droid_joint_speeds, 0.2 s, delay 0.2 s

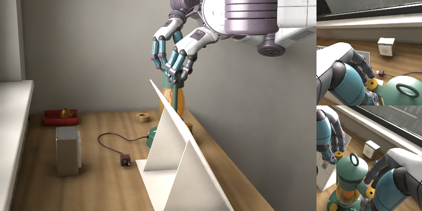R joints 34 60 -6 111 84 -77 0, 601 -362 262, -14 24 -96, 86 50 0, 33, tips 22 31 153, 34 85 154, 10 85 155. L joints 105 4 -96 106 54 -108 150, 597 -205 261, 20 -19 -96, -70 -71 0, 34, tips 21 -31 153, 34 -85 155, 9 -85 154. Torso joints 524. Base. Camera 823 1136 598, -11 -95 -30, -99 11 3

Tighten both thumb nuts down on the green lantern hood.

[-0.02, 0.01, 0.01, 0.01, 0.00, 0.00, 0.00, 0.73, 0.000, 0.000, 0.000, 0.000, 0.000, 0.000, 0.000, 0.000, 0.000, 0.00, -0.01, 0.00, 0.00, 0.00, 0.00, 0.01, 0.72, 0.000, 0.000, 0.000, 0.000, 0.000, 0.000, 0.000, 0.000, 0.000, 0.000, 0.000, 0.000, 0.00]
